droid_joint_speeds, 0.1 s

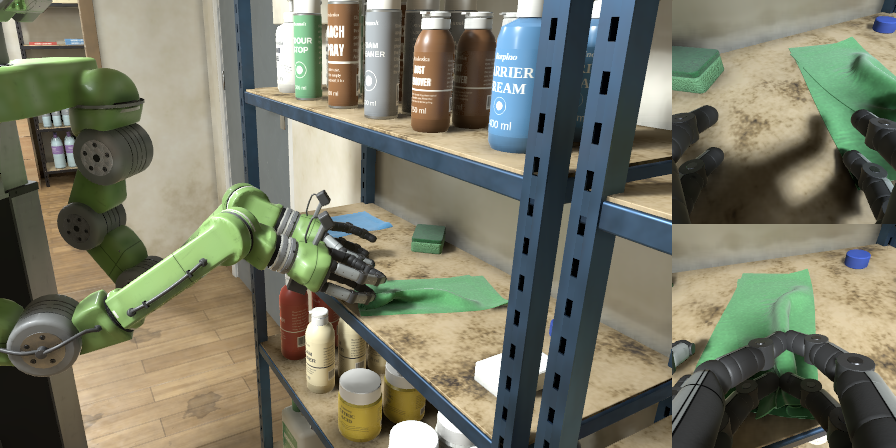R joints -32 -13 77 58 157 67 -105, 625 129 42, 80 43 -42, 48 -88 0, 0, tips 18 -3 147, 18 6 149, -18 3 147, -18 -12 148. L joints 4 -27 54 108 147 82 -109, 577 269 29, 89 21 -40, 22 -98 -3, 100, tips 18 58 146, 18 -58 147, -18 -58 147, -18 58 147. Torso joints 476. Camera 818 -678 452, -28 90 -34, 95 30 0

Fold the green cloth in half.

[0.06, 0.01, 0.07, 0.01, 0.03, 0.10, -0.10, 1.00, 0.000, 0.000, 0.000, 0.000, 0.000, 0.000, 0.000, 0.000, 0.000, 0.000, 0.000, 0.000, 0.00, 0.00, 0.00, 0.00, 0.00, 0.00, 0.00, 0.20, 0.000, 0.000, 0.000, 0.000, 0.000, 0.000, 0.000, 0.000, 0.000, 0.000, 0.000, 0.000, 0.000]
